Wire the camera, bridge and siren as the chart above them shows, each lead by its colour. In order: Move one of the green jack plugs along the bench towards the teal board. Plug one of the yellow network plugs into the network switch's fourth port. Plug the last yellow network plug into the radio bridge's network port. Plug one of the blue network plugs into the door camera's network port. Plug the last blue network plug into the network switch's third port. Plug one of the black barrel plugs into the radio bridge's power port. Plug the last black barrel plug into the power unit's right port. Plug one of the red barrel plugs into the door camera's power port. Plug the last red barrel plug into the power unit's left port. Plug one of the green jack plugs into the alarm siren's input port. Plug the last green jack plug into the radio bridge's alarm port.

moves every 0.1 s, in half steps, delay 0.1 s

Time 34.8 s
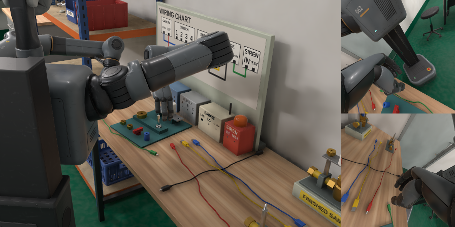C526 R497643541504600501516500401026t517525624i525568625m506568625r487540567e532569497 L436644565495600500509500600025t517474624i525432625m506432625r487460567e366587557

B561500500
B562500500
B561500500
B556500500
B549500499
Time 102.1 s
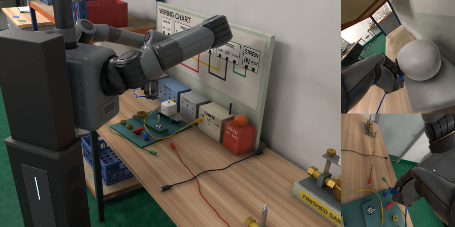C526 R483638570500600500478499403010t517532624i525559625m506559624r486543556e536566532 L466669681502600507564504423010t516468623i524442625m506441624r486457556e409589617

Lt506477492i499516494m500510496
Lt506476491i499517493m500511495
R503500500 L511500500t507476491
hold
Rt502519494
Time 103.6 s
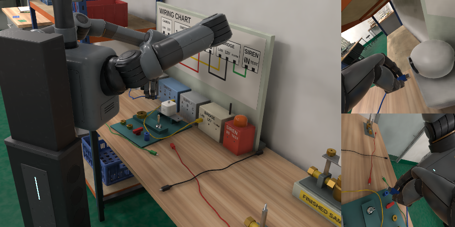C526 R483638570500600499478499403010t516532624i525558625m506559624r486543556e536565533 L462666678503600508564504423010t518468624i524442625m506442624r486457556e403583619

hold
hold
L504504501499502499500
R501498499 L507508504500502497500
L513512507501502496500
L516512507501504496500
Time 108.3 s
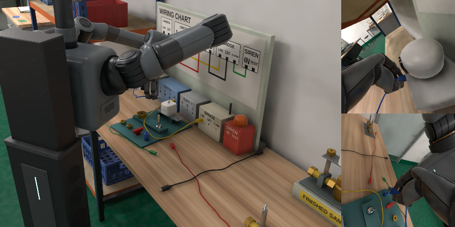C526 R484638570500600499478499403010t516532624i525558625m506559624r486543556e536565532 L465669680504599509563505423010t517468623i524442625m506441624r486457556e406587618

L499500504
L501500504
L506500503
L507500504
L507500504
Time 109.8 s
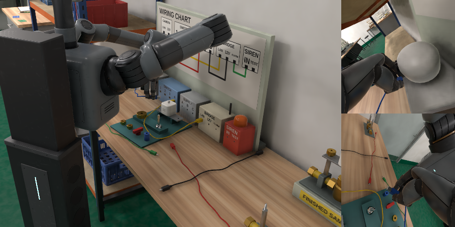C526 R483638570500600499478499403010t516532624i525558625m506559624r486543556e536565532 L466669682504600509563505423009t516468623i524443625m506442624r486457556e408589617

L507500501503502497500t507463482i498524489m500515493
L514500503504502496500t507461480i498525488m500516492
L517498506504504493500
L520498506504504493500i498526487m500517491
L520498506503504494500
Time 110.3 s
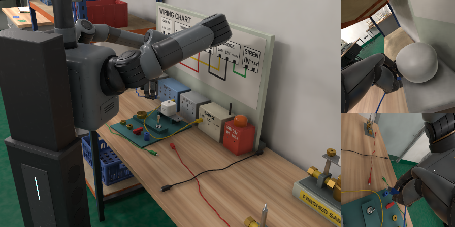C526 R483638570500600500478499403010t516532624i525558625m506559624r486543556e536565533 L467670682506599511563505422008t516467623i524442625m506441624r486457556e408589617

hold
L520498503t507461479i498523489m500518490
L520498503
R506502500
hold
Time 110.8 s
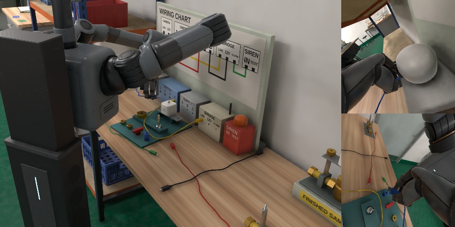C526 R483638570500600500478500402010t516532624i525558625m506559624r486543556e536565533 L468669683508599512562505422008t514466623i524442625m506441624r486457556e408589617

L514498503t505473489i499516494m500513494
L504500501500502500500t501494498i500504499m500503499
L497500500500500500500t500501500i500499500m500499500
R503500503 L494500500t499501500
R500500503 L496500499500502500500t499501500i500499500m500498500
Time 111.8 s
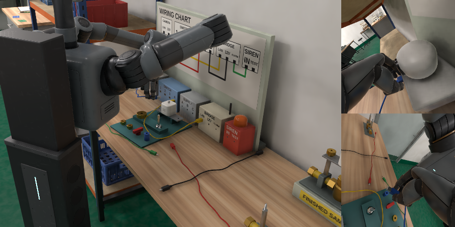C526 R483638570500600499477499403010t516532624i525558625m506559624r486543556e536565532 L467670682508599508555502417023t515474623i525434625m506433624r487458559e404587619

L501500499t501499500i500501500r500500504
L501498499499500499500t501498500r500500503
L501498499t501495500i500505500m500504500
L501500499500500500500
R501498499 Li500505500m500504500
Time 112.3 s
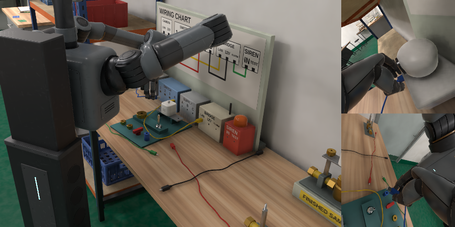C526 R483638570500600499478499403010t516532624i525558625m506559624r486543556e536565533 L467670682509599506553500415023t517473623i525433625m506433624r487460566e403587619

Rm500494498 Lt500497500i500505500m500504500
Li500505500m500504500
L500498500t500497500i500505500m500505500
Lt500502500i500501499m500505500
Li500500499m500505500
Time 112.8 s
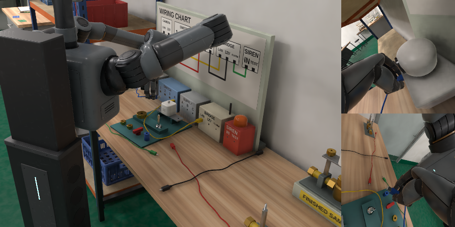C526 R483638570500600499478499403010t516532624i525559625m506559624r486543556e536565532 L467670682509599506553501415013t517469623i525439625m506440624r487460566e403587619

L506500500m500505500
L511502503501500499500m500505500
L517500503t500497500m500502499
L521498504501502496500t502480494i499509497m500509495r500500498
L521500504t504465486i499516494m500516490r500500497
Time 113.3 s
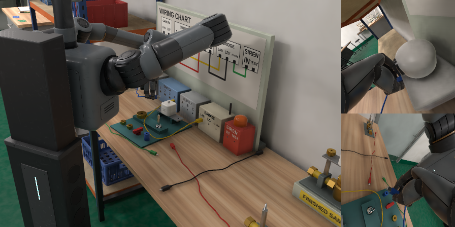C526 R483638570500600500478500402010t516532624i525559625m506559625r486543556e536565533 L467670682509599507553501415013t517472623i525439624m506444626r487460566e405588619

R504502501 L517498503t506460480i498519492m500521487
L518498501r500500497
Lr500500497
R506502500 Lm500520488
L514498503r500500497
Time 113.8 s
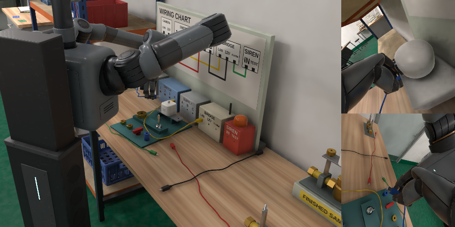C526 R483638570500600500478500402010t516532624i525559625m506559625r486543556e536565533 L468670682509599507553501415007t516467623i525441624m506444625r487460562e405589618

L504500499500500500500
L497500497
R501500501 L494502497t506461480i498522491m500523488r500499498
R499500501 L496502499t505463481i498520491m500521488
L496502501t503476491i499511496m500511494r500500502
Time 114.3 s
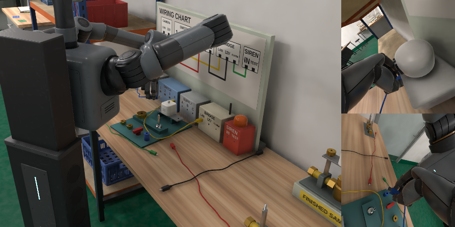C526 R484638570500600499477499403010t516532624i525559625m506559625r486543556e536565532 L468670682509599507553501415007t517466623i525440624m506444625r487460559e404587619

R499500501 Lt500497499i500499499m500496498r500501506
L496500501t500507501i501492501m500489500r500500507
L496494501t499508501i501492500m500488500r500500506
L496486501t499509501i501493501m500490501
L499478499t499504500i500498500m500497500
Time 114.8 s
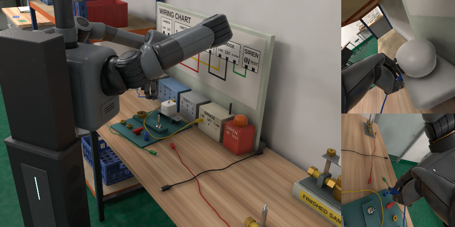C526 R484638570500600499477499403010t516532624i525559625m506559625r486543556e536565532 L467670682509599507553501415020t517471623i525434625m506435625r487460565e403587619

L499470496t500501500
L499464496t500499500
L499466499m500501500
R500498497 L499478499
L499490499
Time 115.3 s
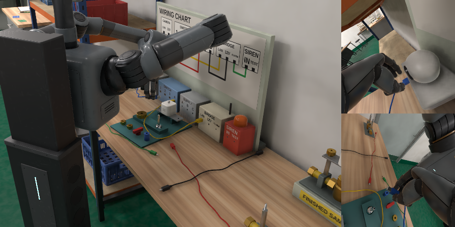C526 R483638570500600499478499403010t516532624i525559625m506559625r486543556e536565533 L466662682509599507553501415026t517475624i525432625m506432625r487460566e401582620

R500500500
hold
hold
hold
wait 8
L496490499
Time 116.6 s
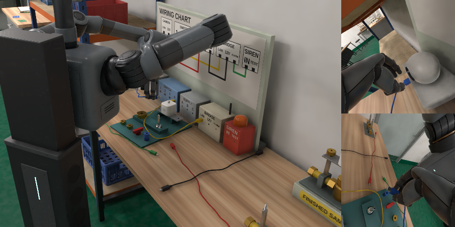C526 R483638570500600499478499403010t516532624i525559625m506559625r486543556e536565533 L466661681509599507553501415026t517474624i525432625m506432625r487460566e400581620

Rt504519494m500493497 L489480494499498501500
L479466484497494503500
L466454474497490503500
L452448463497482506500
L439450453494476508500
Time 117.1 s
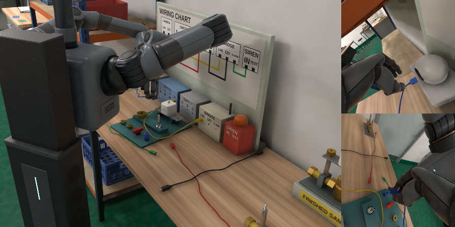C526 R483638570500600499478499403010t516532624i525559625m506559624r486543556e536565532 L462655678508600506556501417025t517474624i525432625m506432625r487460566e396575620

L432456449491472508500
L428462447490470507500
L424470449491466506500
L420478450496464504500
L420488450497464503500
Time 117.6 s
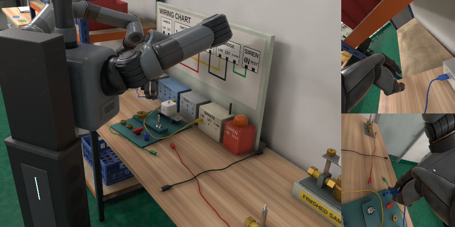C526 R483638570500600499478499403010t516532624i525559625m506559624r486543556e536565533 L443643665501600502576500435025t517474624i525432625m506432625r487460566e383564620

R500500500 L422494447499464501500e448480493
R500500511500496500500 L424500446499462501500e449484491
R500500525500492500500 L424502446497462503500e448490493
R498504547500484500500 L422500447497462503500
R496506566500478500500 L420498450499464501500
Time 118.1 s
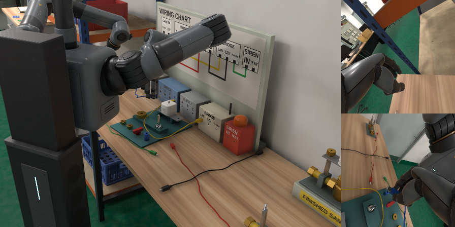C526 R483638573500600499480499402010t516532624i525559625m506559624r486543556e535565535 L421642651500600501593500464025t517474624i525432625m506432625r487460566e368559618

R494506585500472500500t504520493m500492496 L428498453497468500500
R494506596501468499500t504522492i499488496m500491496 L438498457497472500500
R494508599503468500500t505525490i499487495m500490495 L458498469499478501500
R495510598503468500500t505526490i499486495e442508569 L475500480499486501500
R501514595501466499500i499485494 L489500491
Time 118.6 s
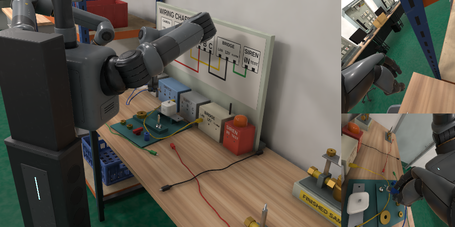C526 R482640596499600499506499400009t517533623i525559625m506559624r486543556e525568555 L404641640500600501600500491025t517474624i525432625m506432625r487460566e353559615

R504518592501468499500 L497500497499498501500
R510528586500472500500e433510552
R517540579499476499500e433514546 L500500500
R524548569499480496500e446536539
R527556558499482496500
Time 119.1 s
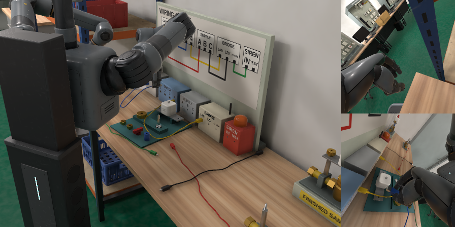C526 R484647620500600497533497406009t517533623i525559625m506558624r486543556e507572570 L402641638499600500600501494025t517474624i525432625m506432625r487460566e352559615

R524558544500486497500
R517556531503492497500
R511550520503496497500
R507540510
R504528504t504522492i499487495m500491496
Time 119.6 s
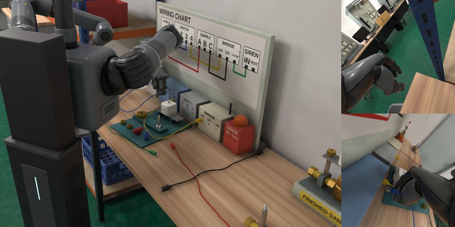C526 R489662631502600496542495410009t517533623i525559625m506558624r486543556e498585577 L402641638499600500600501494025t517474624i525432625m506432625r487460566e352559615

R503518500t503518494i499489496m500494497
hold
R500502500
Rm500493497
hold
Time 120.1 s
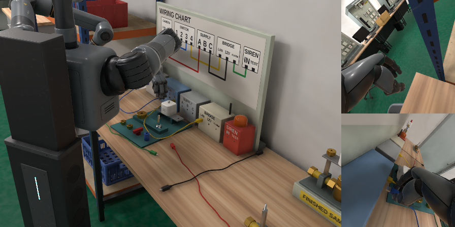C526 R490666632503600496543496410009t516533624i525559625m506559624r486543556e497588578 L402641638499600500600501494025t517474624i525432625m506432625r487460566e352559615

hold
R501504501499500501500
R506508503499502501500
R508512506499504501500
R510514507499504501500
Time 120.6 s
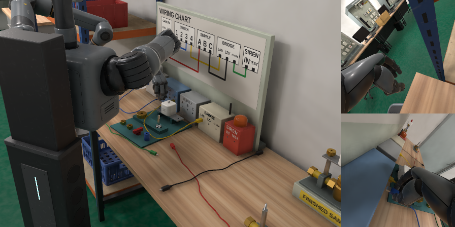C526 R491667632502600496542495409009t516533624i525559625m506559624r486543556e497589578 L402641638499600500600501494025t517474624i525432625m506432625r487460566e352559615

R510508507499504501500
R507502507
hold
hold
hold
R503500503
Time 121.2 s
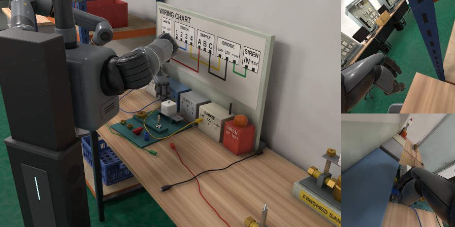C526 R492669634501600495540495408009t516533624i525559625m506559624r486543556e495593579 L402641638499600500600501494025t517474624i525432625m506432625r487460566e352559615

R504500504
R506500503
R507500504
R508500506
R508498506
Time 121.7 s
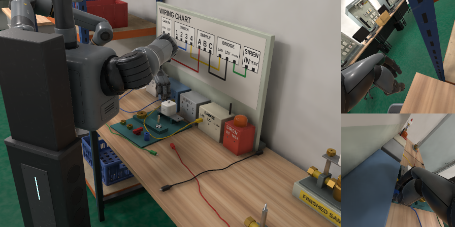C526 R494669635501600495540495408009t516533624i525559625m506559624r486543556e494594579 L402641638499600500600501494025t517474624i525432625m506432625r487460566e352559615

R507498504
R506500503t505520493i499487495m500492496
Rt505523492i499486495m500491496
Rt505525490i499485494m500490495
R504500501501500499500t505528488i499483493m500488494
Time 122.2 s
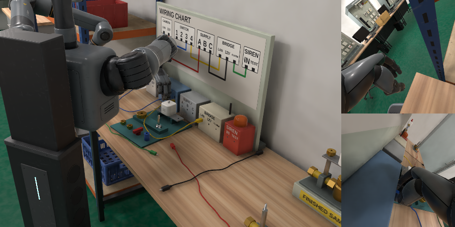C526 R495669635501600495540495408009t516533623i525559625m506559624r486543556e493595579 L402641638499600500600501494025t517474624i525432625m506432625r487460566e352559615

R506500503506500492500t507538480i498477490m500483491
R508500506510500484500t507539479i498477489m500482490
R513500507511500480500t508540479i498476489m500481490
R516500510513500479500t508539479i498475488
Rm500480489
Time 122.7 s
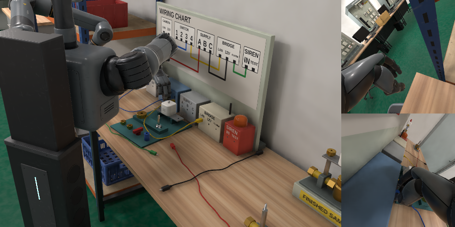C526 R495669636510600499540496408008t515535623i525559625m506559624r486543556e493593579 L402641638499600500600501494025t517474624i525432625m506432625r487460566e352559615

R516498510506500494500
hold
hold
R503498503501500499500t508532485i498480491m500483492
R497500497500500500500t503513496i499492497m500493497
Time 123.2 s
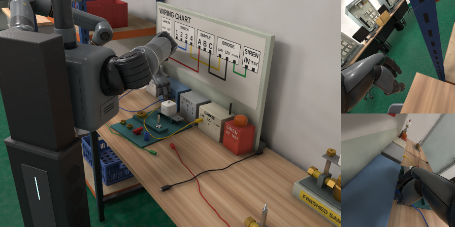C526 R496669636515599503539496408008t515535623i525559625m506559624r486543556e494591579 L402641638500600500600500494025t517474624i525432625m506432625r487460566e352559615

R496498496t499500500i500501500m500501500
R496496496500498500500t499499500i500501500m500502500
R497500497500492503500t499499499i500502500m500503500
R499502499501486507500t500499499i500502500m500503500
R501504501503482508500t500496499i501505499m500505500r500500501
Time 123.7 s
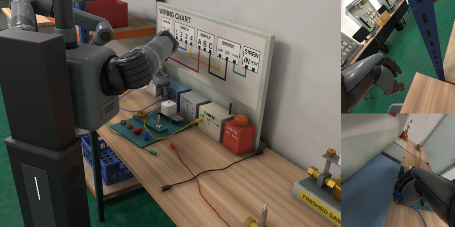C526 R495669635513599503543497410013t515532623i525562625m506562624r486543556e495590579 L402641638499600500600501494025t517474624i525432625m506432625r487460566e352559615

R504506501501484507500t501493500i501507499m500506500r500499505 L500500500
R503504500500490503500t501495501i500505500 L500500500
Rt501497501i500502500r500499505
Rm500502501r500499505
R503500500t501503500i500497500m500499501r500499506
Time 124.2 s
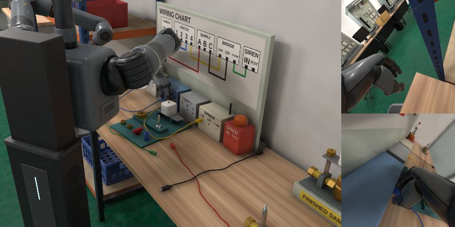C526 R495670636509599505552499414025t516526623i525568625m506567624r487541562e497588578 L402641638499600500600501494025t517474624i525432625m506432625r487460566e352559615

Rt501506500i500496500m500496500r500499504
Ri500495500m500495500
Rt500504500i500495500m500495500
R500500500t500504500i500495500m500495500
Rt500504500i500495500m500495500
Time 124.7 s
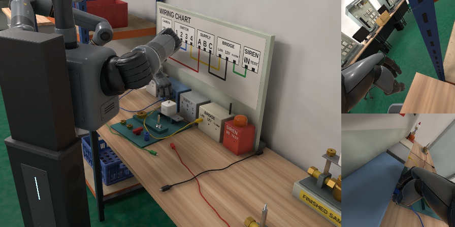C526 R496670636509599505551499414014t517531624i525562625m506562625r487540567e497588578 L402641638499600500600501494025t517474624i525432625m506432625r487460566e352559615

Rt500501500i500499500m500499500
R503500503t502516494i499492497m500493496r500500498
R507500504t504531486i499485493m500486492r500500497
R510500507501500499500t506540478i498479490m500481489
R513500510t506538480r500500497
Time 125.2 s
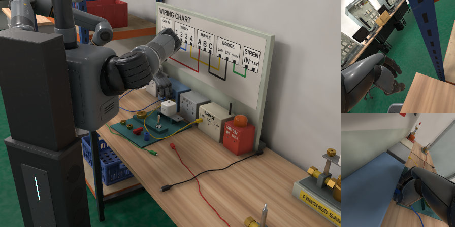C526 R496670636509600504552499414009t516535623i525561624m506559624r487540564e497588578 L402641638499600500600501494025t517474624i525432625m506432625r487460566e352559615

R513498510i498478491m500480490r500500497
Rr500500497
Rr500500497
hold
R510500507t506528487i499483493m500484492
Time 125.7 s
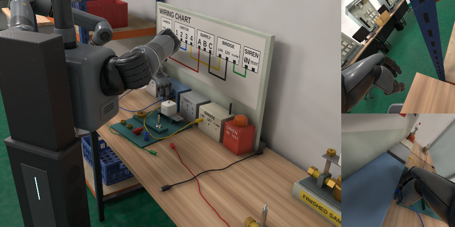C526 R496670636509599504551499414008t515536622i525561625m506560624r487540560e497589578 L402641638500600500600500494025t517474624i525432625m506432625r487460566e351559615

R503500503t502510497i500494498m500494498r500500501
R496500496500498500500t500499500i500501500m500501500
R493498496i500501500
R493498496499500501500t499499500i500502500m500502500
R496498499t499499500i500502500m500503500
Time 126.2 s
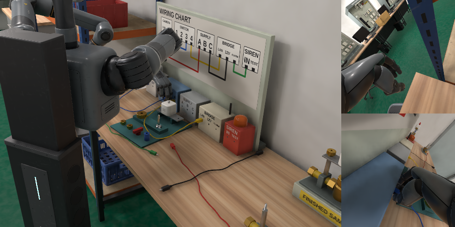C526 R495670636509600504552499414012t516533623i525563625m506561625r487540561e497588578 L402641639499600500600501494025t517474624i525432625m506432625r487460566e352559615

R500500500501500501500t500494500i500505500m500506500r500500501
Rt501493500i500505500r500500503
Ri500503500r500500504
Rr500500504
Rt501505501i499494500m500495500r500500503
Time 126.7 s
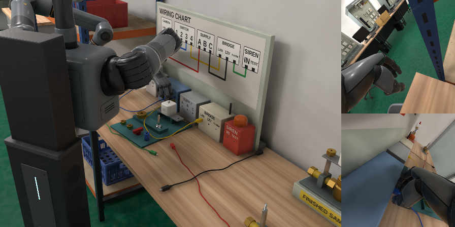C526 R495670636508600505552500414025t516526623i525568625m506567624r487540564e498588578 L402641638499600500600501494025t517474624i525432625m506432625r487460566e352559615

Rt500505501r500500502
Ri499494499m500495500
Rt500505500i499493500m500495500
Rt500505500i500499500m500495500
Rt500506500m500495500
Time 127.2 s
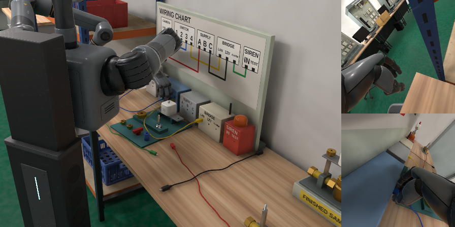C526 R495670635508600505552500414012t517532624i525562625m506560625r487540566e498588578 L402641638499600500600501494025t517474624i525432625m506432625r487460566e352559615

R501500501t500500499m500495500
R507500504501500499500t501510497i499492498m500496498
R513500507t503525490i499484495m500489494r500500498
R516500510501500496500t506538482i498479492m500484490r500500497
R516500513t507542477i498476490m500481489
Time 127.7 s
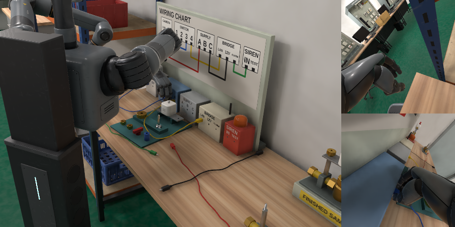C526 R496670636508600505552500414008t515534624i525561625m506557624r487540565e497588578 L402641638499600500600501494025t517474624i525432625m506432625r487460566e351559615

Rr500500497
R516500510m500481489r500500497
Rt508541477
Ri498475489m500480488r500500497
R510500507
R500500500500500500500
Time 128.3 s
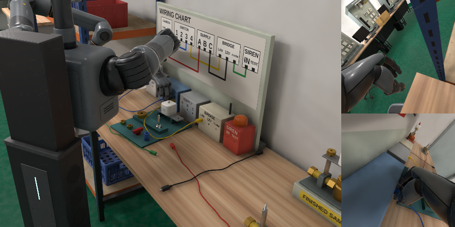C526 R495670636509599505552499414007t515536623i525561625m506557624r487540561e496589578 L402641638500600500600500494025t517474624i525432625m506432625r487460566e351559615

R496500499r500501498
R494500497
R494500497500498500500t507538480i498478490m500482490
R496500499t504520492i499489496m500493496r500499503
Rt502499499i500502499m500506499r500500507
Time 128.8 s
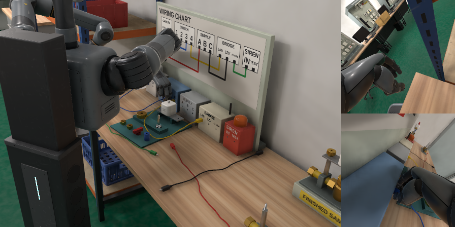C526 R495670636510599505551499414007t515535623i525561625m506557624r487541558e497588578 L402641639499600500600501494025t517474624i525432625m506432625r487460566e352559615

R496498499t501491500i501506499m500510500r500500507 L499500499
R496492499t501490500i501506499m500511500r500500506
R499482499t500490501i501505500m500507501
R500466497t500496500i500502500m500502500
R494448494t500500501m500499500
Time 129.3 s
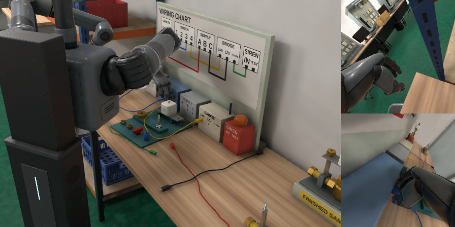C526 R494668636510599505552499415026t517526623i525568624m506568624r487540566e497587578 L402641638499600500600501494025t517474624i525432625m506432625r487460566e351559615

R484436487499506501500t500501500i500499500
R473436476497514503500t500501500e509456489
R469442463497520506500
R466452449497528508500
R466460443496534510500 L503500500
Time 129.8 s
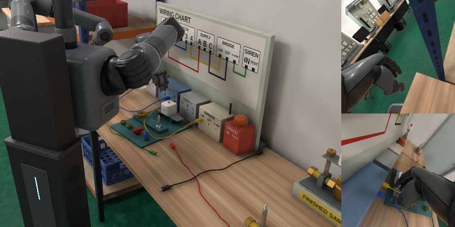C526 R489653631508600503544499410025t517526623i525568624m506568624r487540567e500576575 L402641638499600500600501494025t517474624i525432625m506432625r487460566e351559615

R466464446496536510500
R470470448497536508500
R478476449497536508500
R486484452497536506500
R494492455497536503500
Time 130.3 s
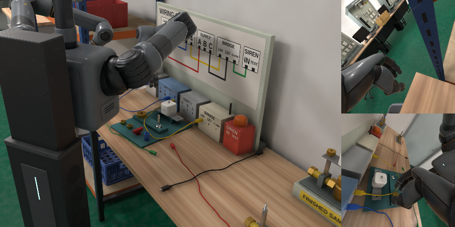C526 R481643616500600500513500401025t517526623i525568624m506567624r487540567e511570567 L402641638499600500600501494025t517474624i525432625m506432625r487460566e352559615

R500498455499536501500t500502500 L501500499500498500500
R502500456499536501500t500506499i500498500m500498500r500500498 L503500497500494500500
R500500458499536501500t500501500i500500501m500499500r500500499 L504500493500488500500t500499500i500501500
R499498459499536501500t500499500r500500501e533488462 L507502490500480500500
R499498459500536500500r500500501 L509502489500474500500
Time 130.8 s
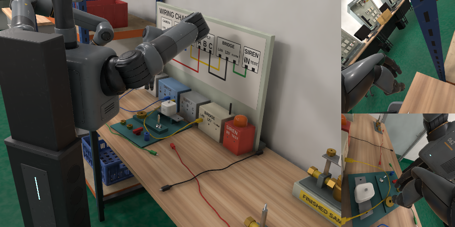C526 R480642604499600500480500402021t517529623i525567625m506566624r487540566e521569558 L403641638499600500600501499025t517474624i525432625m506432625r487460566e352559615

R499500459500536500500i500500499 L510502484500470500500
R499500459499536501500 L511502483500468500500m500501500e513502504
R499500459499536501500 L513502484500468500500e513500504
R499500459500534500500i500499500 L513502484500470500500
R499500462500532500500 L510504484500472500500
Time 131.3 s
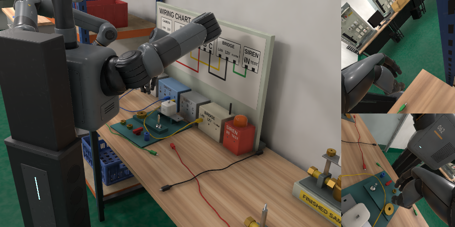C526 R480642593499600500448500415023t517527623i525567624m506566624r487540567e530567546 L406642634499600500596501527024t517474624i525433625m506433625r487460566e356560617

R499500467499528501500 L509504489500478500500
R500500477499520501500 L506502494500484500500
R500502486500510500500 L503500497
R500502494500504500500
hold
